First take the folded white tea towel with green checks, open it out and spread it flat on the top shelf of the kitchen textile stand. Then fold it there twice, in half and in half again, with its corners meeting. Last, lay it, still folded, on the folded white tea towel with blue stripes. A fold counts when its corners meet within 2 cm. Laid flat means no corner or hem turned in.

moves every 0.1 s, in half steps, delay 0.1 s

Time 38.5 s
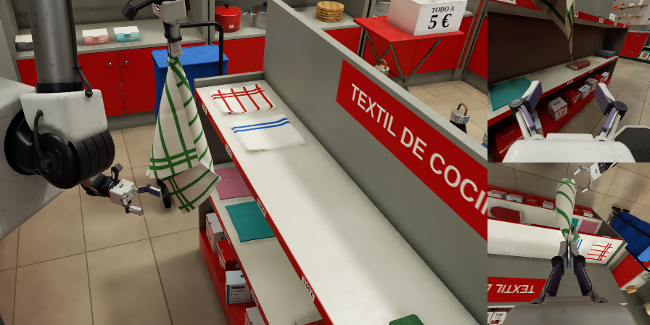C536 R460605510506599513443493582002e422521438 L431738522590500457457500410090e360668517

hold
hold
hold
hold
hold
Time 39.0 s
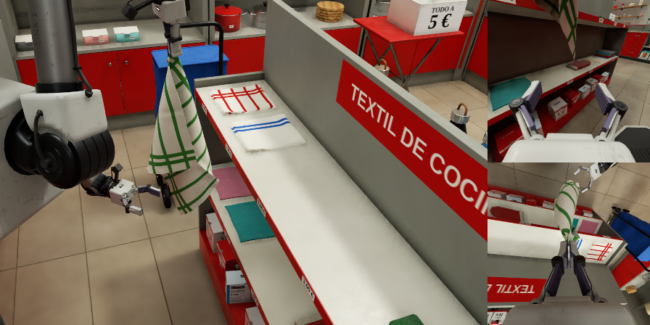C536 R460605510506599513443493582002e422521438 L431738522590500457457500410090e360668517

hold
hold
hold
hold
hold
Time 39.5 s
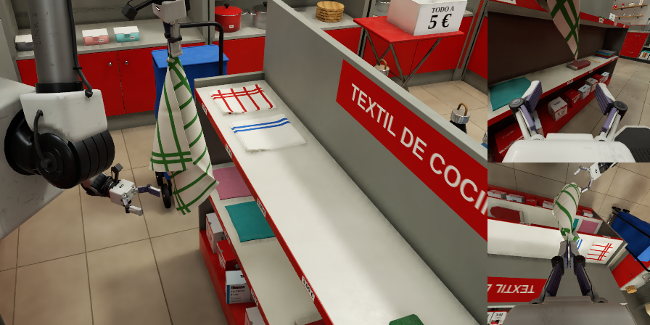C536 R460605510506599513443493582002e422521438 L431738522590500457457500410090e360668517

hold
hold
hold
hold
hold
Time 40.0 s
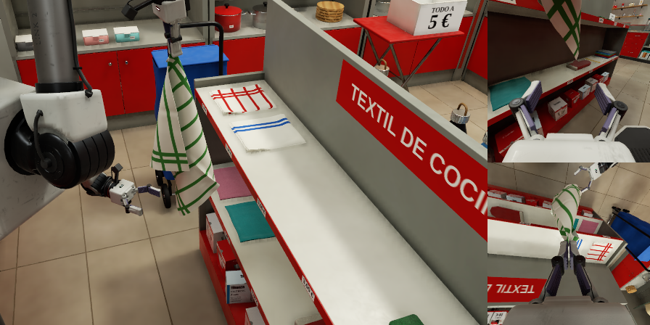C536 R460605510506599513443493582002e422521438 L431738522590500457457500410090e360668517

hold
hold
hold
hold
hold
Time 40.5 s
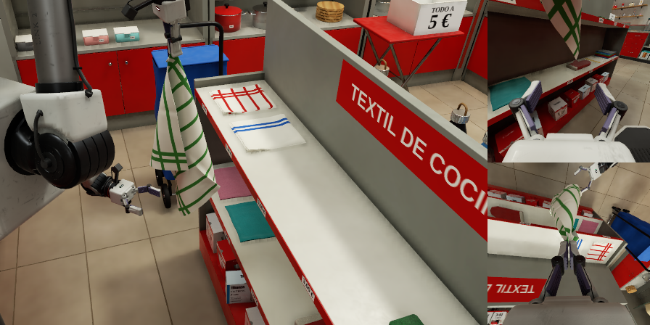C536 R460605510506599513443493582002e422521438 L431738522590500457457500410090e360668517

hold
hold
hold
hold
hold
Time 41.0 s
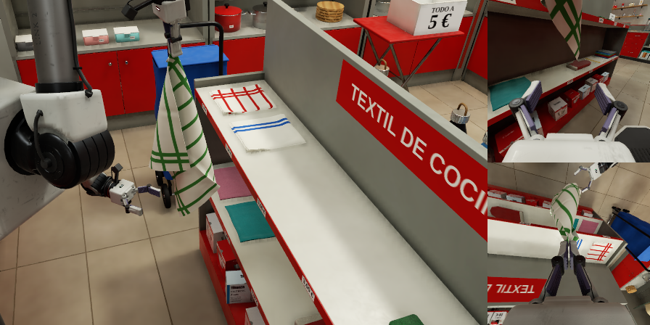C536 R460605510506599513443493582002e422521438 L431738522590500457457500410090e359668517

hold
hold
hold
hold
hold
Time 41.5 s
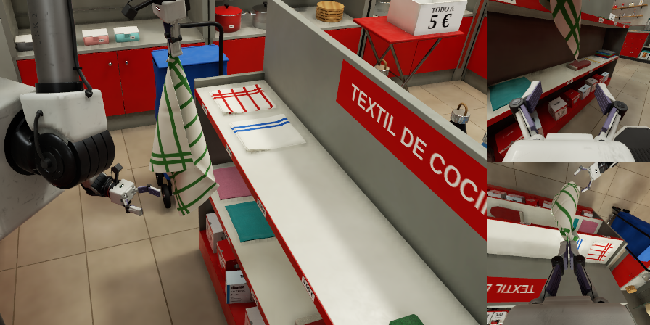C536 R460605510506599513443493582002e422521438 L431738522590500457457500410090e360668517

hold
hold
hold
hold
hold
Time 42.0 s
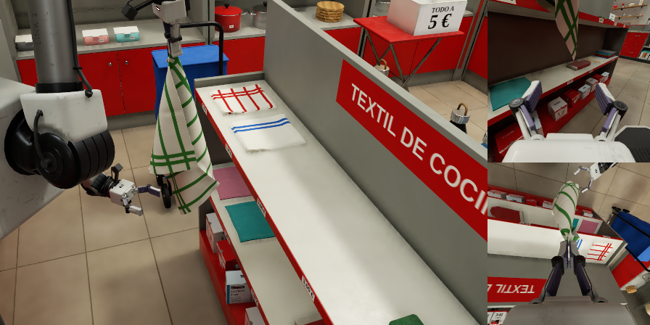C536 R460605510506599513443493582002e422521438 L431738522590500457457500410090e359668517

hold
hold
hold
hold
hold
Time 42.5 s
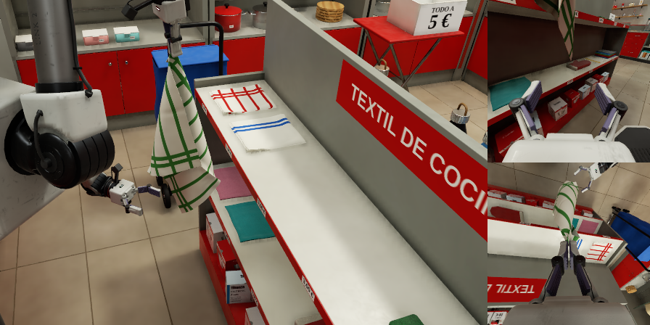C536 R460605510506599513443493582002e422521438 L431738522590500457457500410090e359668517

hold
hold
hold
hold
hold
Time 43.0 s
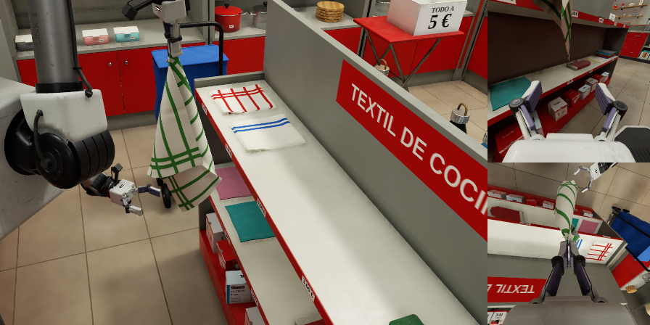C536 R460605510506599513443493582002e422521438 L431738522590500457457500410090e360668517

hold
hold
hold
hold
R498498498500496498500 L492488503498500498497
R498498498500492498500 L485480507498500496495
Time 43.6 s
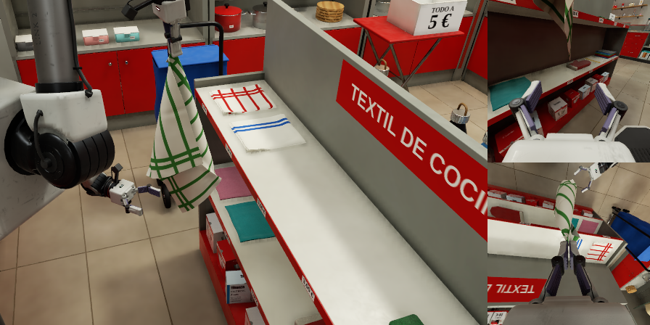C536 R460605510506599513443493582002e422521438 L431738522590500457457500410090e359668517

R498498498500484498500 L479474512497500494500
R498498498498476496500 L477474510
R500498496498466496500 L479472512497500494500
R500498496497458494500 L479472512497500494496
R500500496497450494500 L479474512497502494500
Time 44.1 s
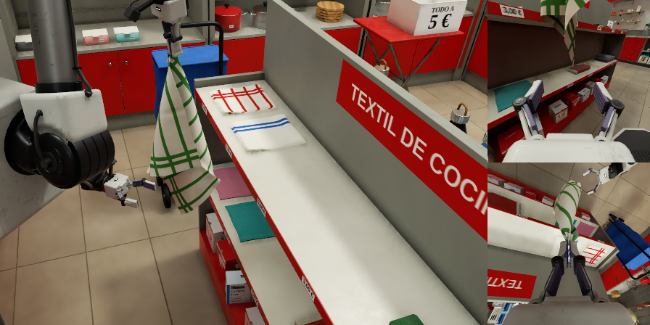C536 R460605510506599513425496566002e422521438 L426732526591495458458500409081e359662523

R498500498497444492500 L481474510497502494500
R498498498495438492500 L481474510497502494500
R498498498495432490500 L481472512497500494495
R500498498495428490500 L479474512497500494500
R500498498495422488500 L479474510497500494500
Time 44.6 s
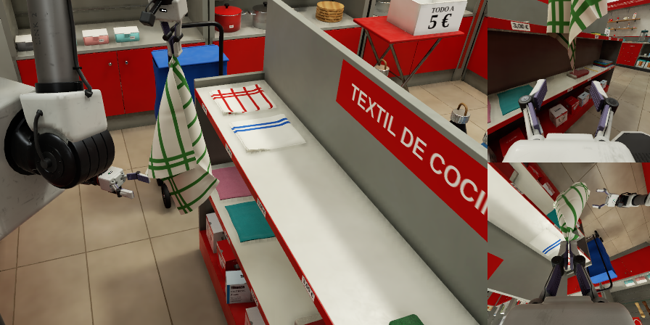C536 R460605510506599513402504519002e422521438 L422726529590490458458500409076e357658527

R500498496495418488500 L479472510497500494500
R498498496495416488500 L483472510497500494496
R498498496495416490500 L487470507497500492500
R500498498495418490500 L492470503495502492500
R500500498495418490500 L494466503495502490500
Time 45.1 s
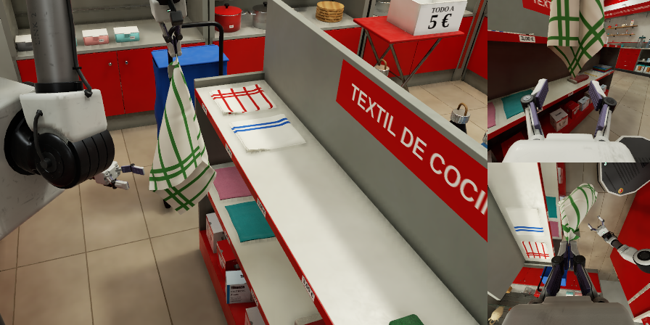C536 R459605510506599513410511457002e422521438 L418720531590485458458500409072e356655530

R500500498495420488500 L496466502497500492495
R498498496495422488500 L496466502497500492500
R498498496495428490500 L496468500497500492500
R498498496497432492500 L498466500495502490500
R500498498497438492500 L502466498495500490496
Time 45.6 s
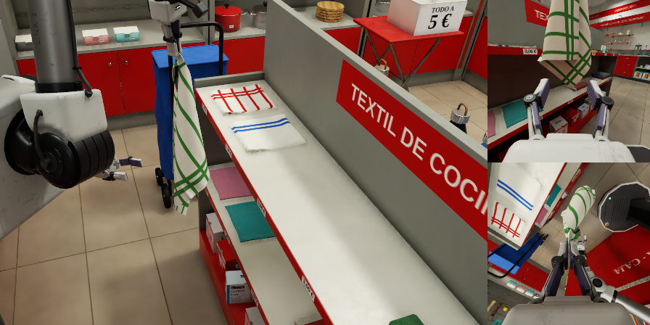C536 R459605510506599513455514412002e422521438 L417713532588478459458500409067e357650532

R500498498497444492500 L506466495495500490500
R500498498497452492500 L509466493497500492500
R500500498497460494500 L509466493497502492500
R500498496498468496500 L509466493497500490497
R500498496498478498500 L509466493495500490500
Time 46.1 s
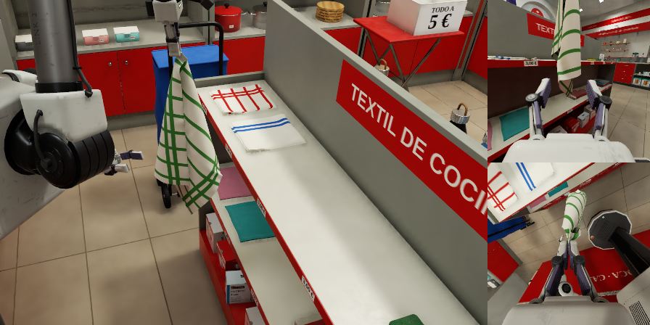C536 R460605510506599513499513401002e422521438 L419704532586470459458500409060e360645533

R500498496500486498500 L509468493495500492500
L505478493
R498498498
R498498498 L498496498500500498500
hold
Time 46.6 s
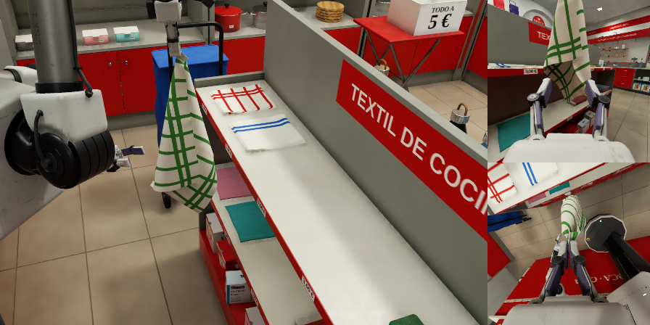C536 R460605510506599513505513401002e422521438 L420700531585466460458499409060e362642534

hold
hold
hold
hold
hold
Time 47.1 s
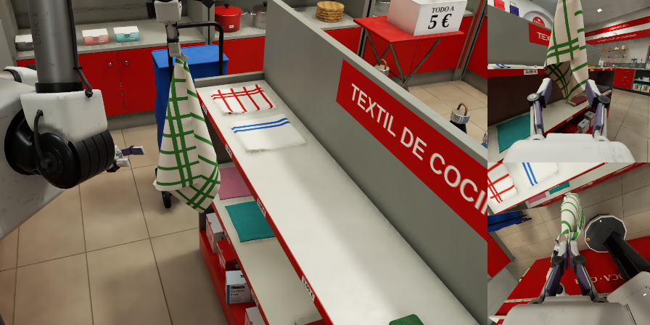C536 R460605510506599513505513401002e422521438 L420700531585466460458499409060e362643533

hold
hold
hold
hold
L500498498
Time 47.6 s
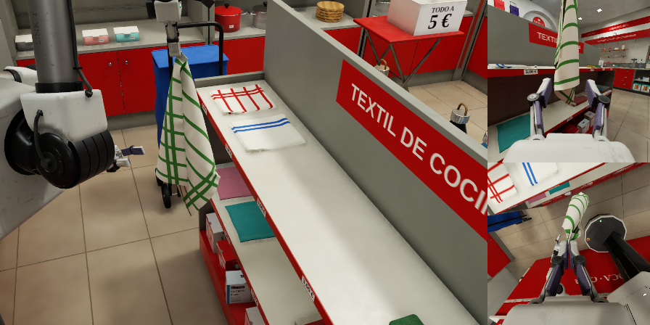C536 R460605510506599513505513401002e422521438 L420700531585466460458499409060e362643533

hold
hold
hold
hold
hold
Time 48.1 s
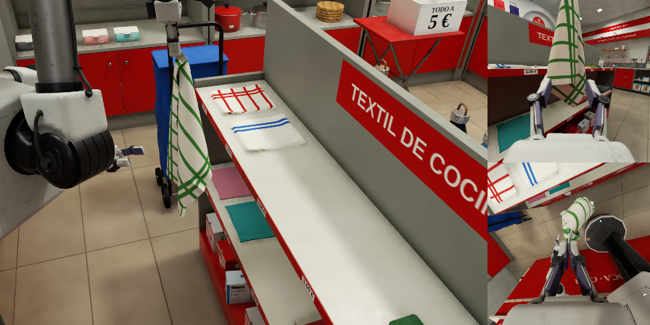C536 R460605510506599513505513401002e422521438 L420700531585466460458499409060e362643533

hold
hold
hold
hold
hold
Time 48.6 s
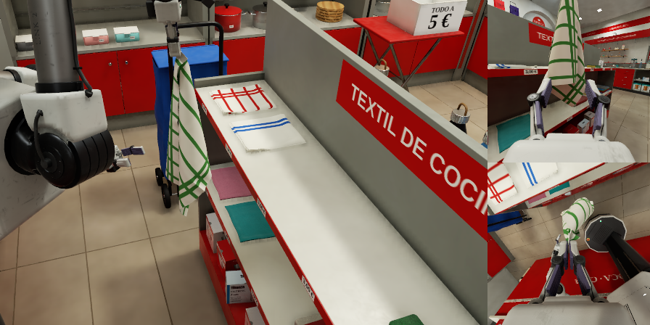C536 R460605510506599513505513401002e422521438 L420700531585466460458499409060e362643533

hold
hold
hold
hold
hold
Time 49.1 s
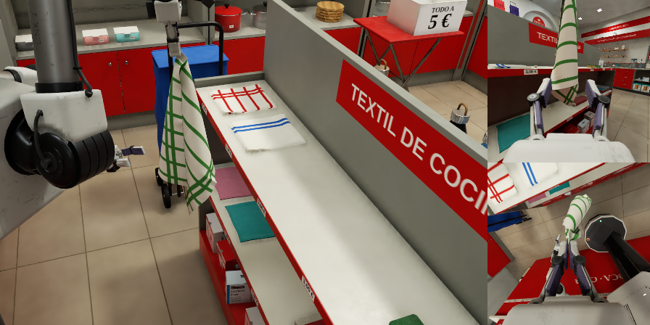C536 R460605510506599513505513401002e422521438 L420700531585466460458499409060e362643533

hold
hold
hold
hold
hold
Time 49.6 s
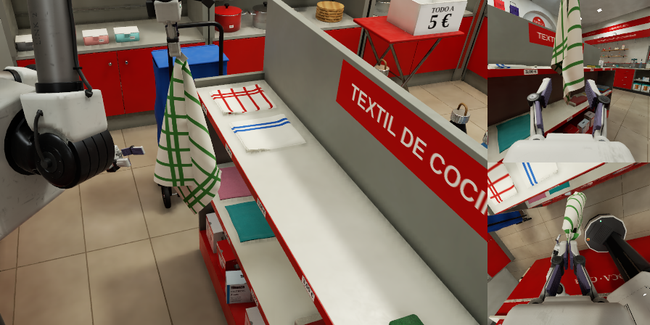C536 R460605510506599513505513401002e422521438 L420700531585466460458499409060e362643533

hold
hold
hold
hold
hold
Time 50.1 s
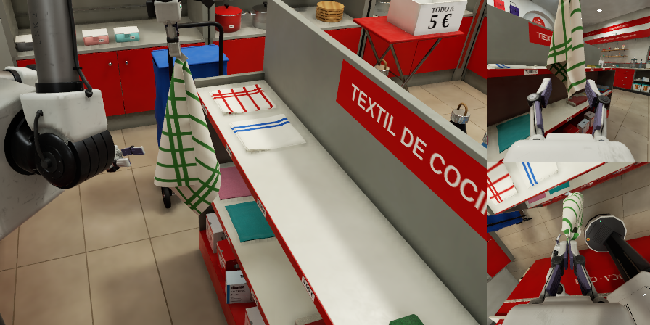C536 R460605510506599513505513401002e422521438 L420700531585466460458499409060e362643533

hold
hold
hold
hold
hold
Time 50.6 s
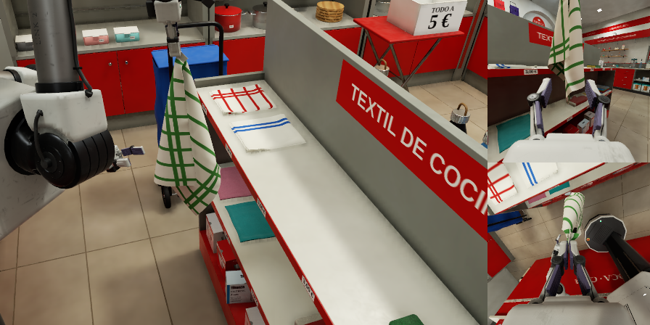C536 R460605510506599513505513401002e422521438 L420700531585466460458499409060e362643533

hold
hold
hold
hold
hold
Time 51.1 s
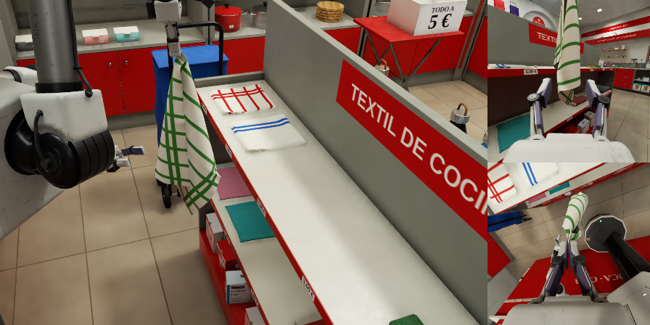C536 R460605510506599513505513401002e422521438 L420700531585466460458499409060e362643533

hold
hold
hold
hold
hold
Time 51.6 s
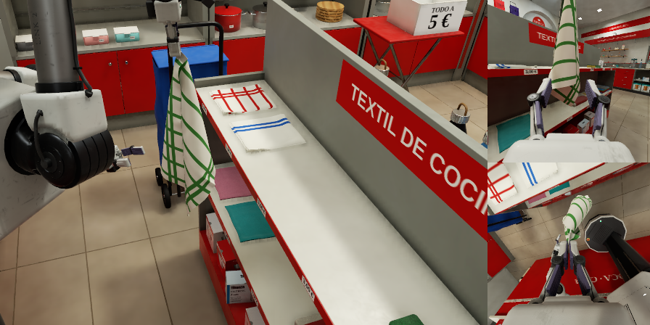C536 R460605510506599513505513401002e422521438 L420700531585466460458499409060e362643533

hold
hold
hold
hold
hold
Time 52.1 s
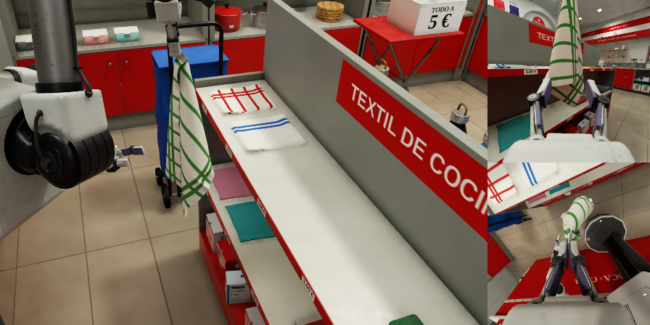C536 R460605510506599513505513401002e422521438 L420700531585466460458499409060e362643533

hold
L500498500
R498498498500498500500 L502496504502504502500
L505492508504506504497
R500498498500496500500 L505490512505508506497
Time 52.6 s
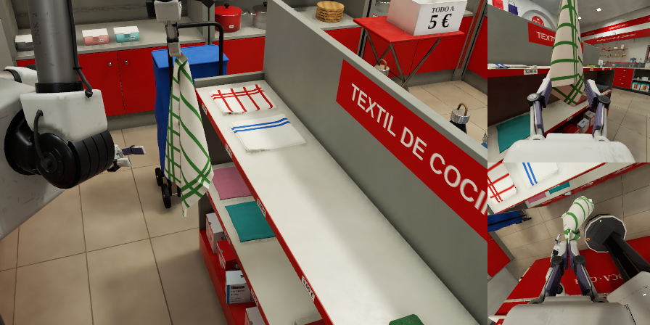C536 R460605510505599513506513401002e422521438 L421699532585467458456500410059e362642534

R500498496500492498500 L505490512503510506500
R500498496500484498500 L505490512505510506500
R498498496498478496500 L507490511504508504500
R498500498498472496500 L505490512504508504500
R500500498498468496500 L505490512503508506500
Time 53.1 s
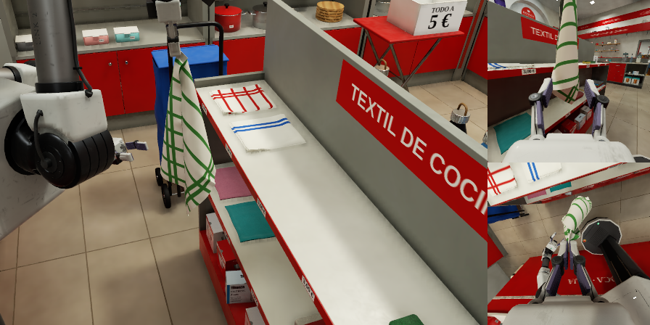C536 R460605510506599513517512402002e422521438 L422698535583471452450501414057e361640535

R500498498498462496500 L505488512503508506497
R500498498497458494500 L507488511505508506500
R500498496497456494500 L507490511505510506500
R498498496499456494500 L505490512505510506500
R498498498499458494500 L505490512504508504500
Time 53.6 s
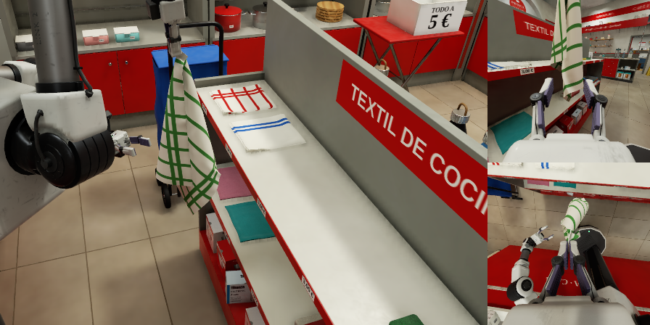C536 R460605510505599513552508415002e422521438 L424695539579477444442501418054e361639535

R498498498497462494500 L507490511504508504500
R500498498498468496500 L507490511503508506500
R500498496498474496500 L505490512503508506497
R500500498500482498500 L505488512504508504500
R500498496500488498500 L505490510504508504496
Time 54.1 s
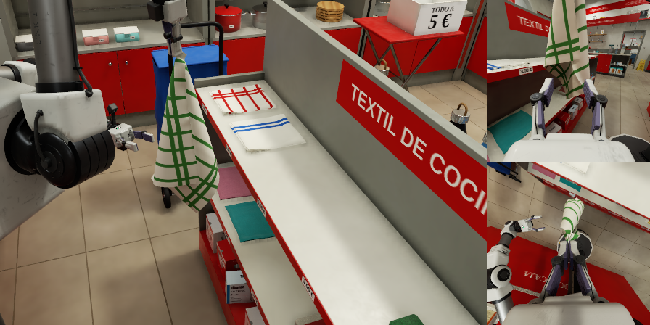C536 R460605510506599513571505430002e422521438 L426694542576482438437500422051e361639535

L505490510503508506500
R498498496500496500500 L505490510503508506500
L503492506
hold
R500498498
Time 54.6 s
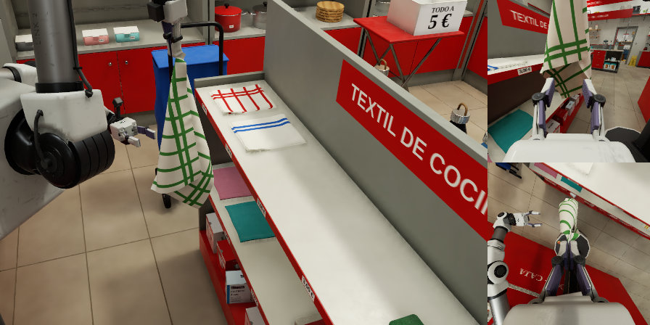C536 R459605510505599513574505433002e422521438 L427692545573486433432500426050e361641535

hold
hold
hold
hold
hold
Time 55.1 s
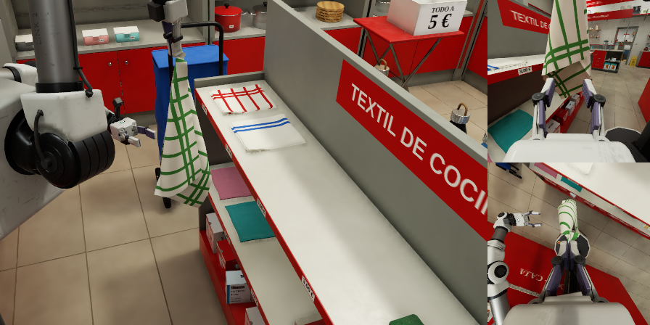C536 R460605510505599513574505433002e422521438 L427692545573486433433500426050e361641535

hold
hold
hold
hold
hold
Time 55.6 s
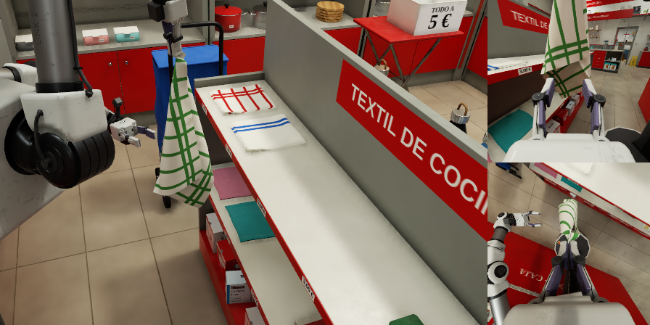C536 R460605510505599513574505433002e422521438 L427692545573486433433500426050e361641535

hold
hold
hold
hold
hold
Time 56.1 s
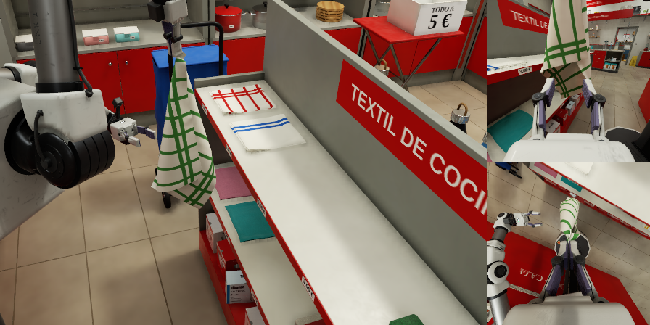C536 R460605510505599513574505433002e422521438 L427692545573486433433500426050e361641535

hold
hold
hold
hold
hold
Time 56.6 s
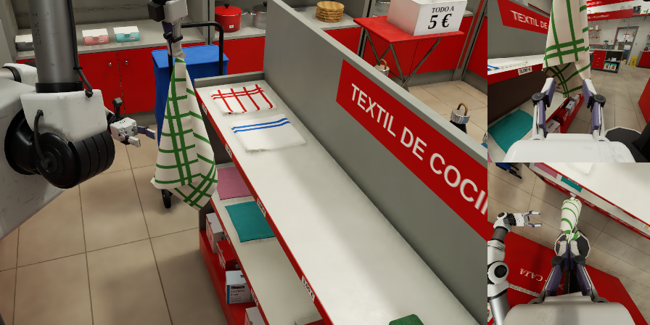C536 R460605510505599513574505433002e422521438 L427692545573486433433500426050e361641535

hold
hold
hold
hold
hold
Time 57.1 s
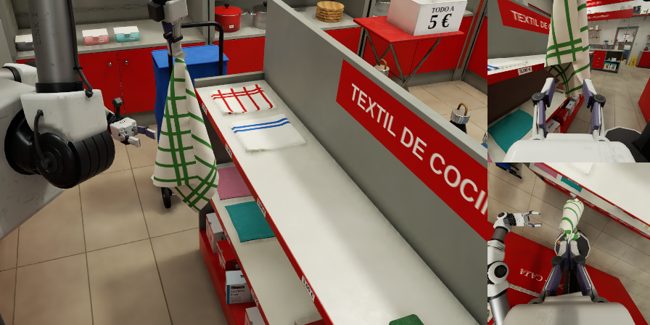C536 R460605510505599513574505433002e422521438 L427692545573486433433500426050e361641535

hold
hold
hold
hold
hold
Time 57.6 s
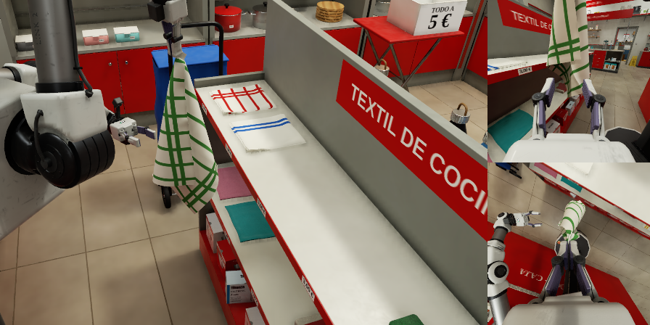C536 R460605510505599513574505433002e422521438 L427692545573486433433500426050e361641535

hold
hold
hold
hold
hold
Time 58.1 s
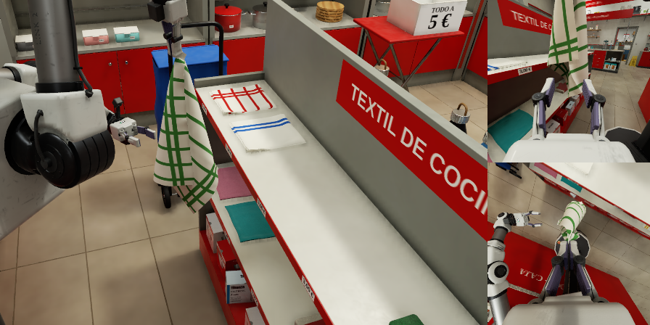C536 R460605510505599513574505433002e422521438 L427692545573486433433500426050e361641535

hold
hold
hold
hold
hold
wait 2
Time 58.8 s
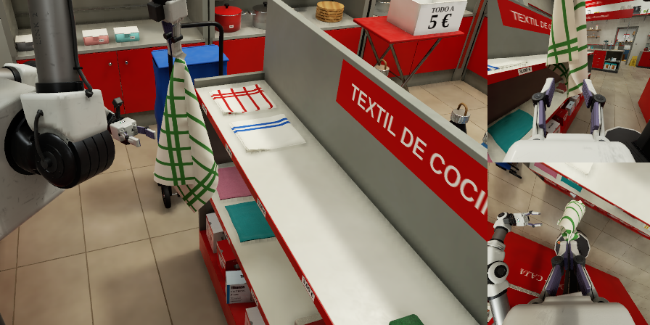C536 R460605510505599513574505433002e422521438 L427692545573486433433500426050e361641535

hold
hold
hold
hold
hold
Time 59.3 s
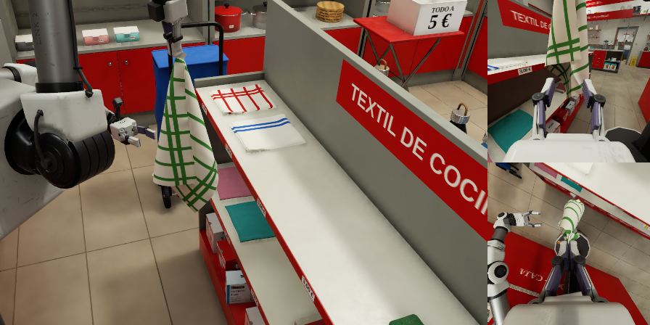C536 R460605510505599513574505433002e422521438 L427692545573486433433500426050e361641535

hold
hold
hold
hold
hold
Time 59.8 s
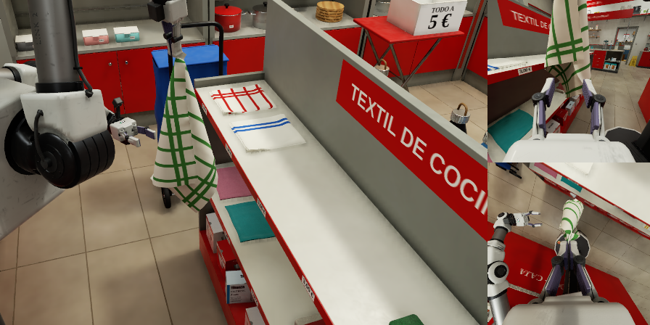C536 R460605510505599513574505433002e422521438 L427692545573486433433500426050e361641535

hold
hold
hold
hold
hold
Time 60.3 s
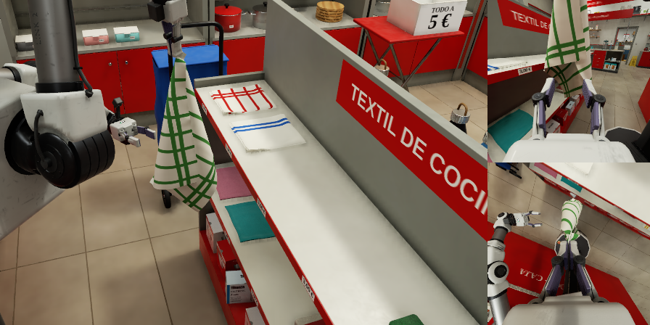C536 R460605510505599513574505433002e422521438 L427692545573486433433500426050e361641535

hold
hold
hold
hold
hold
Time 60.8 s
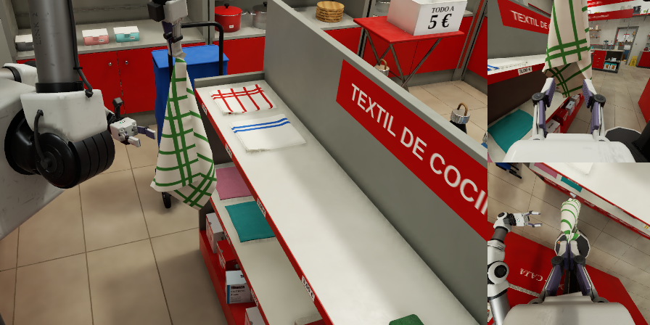C536 R460605510505599513574505433002e422521438 L427692545573486433433500426050e361641535

hold
hold
hold
hold
hold
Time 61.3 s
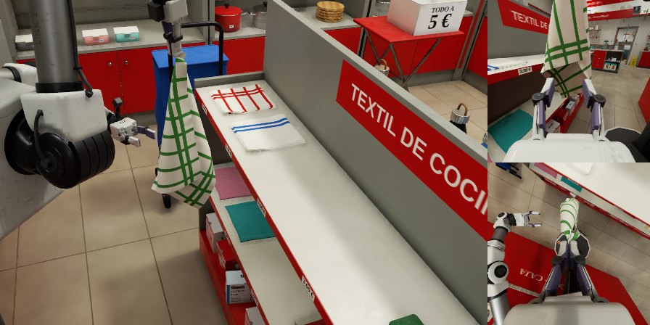C536 R460605510505599513574505433002e422521438 L427692545573486433433500426050e361641535

hold
hold
hold
hold
hold
